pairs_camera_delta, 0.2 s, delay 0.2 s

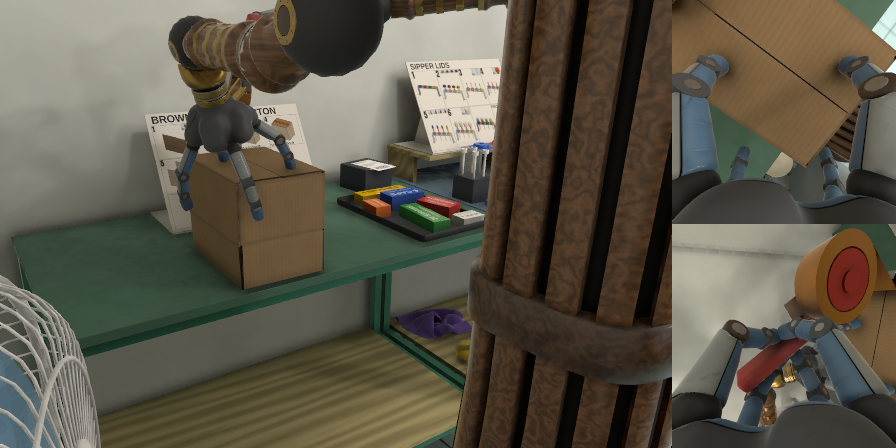R -177 -341 1158, -91 38 -16, 42 85 -31, 17, tips 0 -18 175, 15 -14 173, 1 18 175, -15 14 173. L -185 -81 1119, 14 74 66, 89 -38 24, 189, tips 0 105 179, 105 0 179, 0 -104 179, -105 0 179. Base. Camera 1296, 1 -94 -33

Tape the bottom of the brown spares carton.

R: position x=+0 y=+1 z=+1 rotation rx=-0.5 ry=+0.1 rz=-0.2 grip=-15 thumb thumb_x=+2 thumb_y=+21 thumb_z=-14 index index_x=-21 index_y=+31 index_z=-14 middle middle_x=-7 middle_y=-28 middle_z=-20 ring ring_x=+19 ring_y=-30 ring_z=-13 | L: position x=+1 y=+4 z=+0 rotation rx=-1.1 ry=+0.0 rz=+0.1 grip=-4 thumb thumb_x=+0 thumb_y=-3 thumb_z=+1 index index_x=-12 index_y=-4 index_z=+3 middle middle_x=+0 middle_y=+0 middle_z=+0 ring ring_x=+0 ring_y=+0 ring_z=+0 | base forward=+0 left=+0 turn_left=+0.0
